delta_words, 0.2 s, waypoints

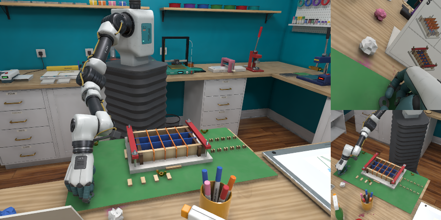R -228 513 505, 0 100 0, 11 0 -99, 7, tips 18 31 107, 18 62 108, 7 44 66, -10 40 59, -21 40 53. Base. Camera 522, 1 39 92, 100 -2 0

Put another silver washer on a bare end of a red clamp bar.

R up 19 near 1 tipaway 0 close 7t500502498i500496498m500501498r500501499l500500500 B500500500
